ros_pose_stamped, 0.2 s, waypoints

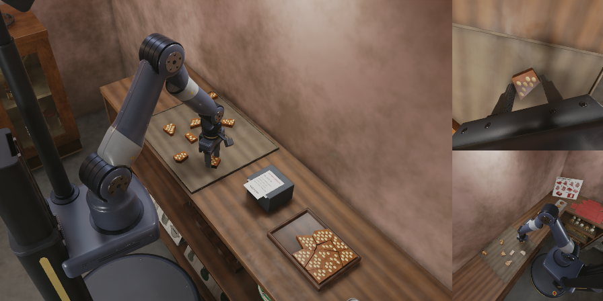R 456 124 31, -1 -1 -100, -83 -55 1, 52. Base. Camera -34 -854 1130, 35 63 -69, 87 -49 0
pose: {position: {x: 0.4563, y: 0.1240, z: 0.0311}, orientation: {x: 0.880, y: -0.474, z: -0.001, w: 0.004}}
gripper: {position: 0.0520}
base: {forward: 0.0000, left: 0.0000, turn_left: 0.000}

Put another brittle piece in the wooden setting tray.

pose: {position: {x: 0.4572, y: 0.1240, z: 0.0316}, orientation: {x: 0.880, y: -0.474, z: -0.001, w: 0.004}}
gripper: {position: 0.0484}
base: {forward: 0.0000, left: 0.0001, turn_left: 0.000}
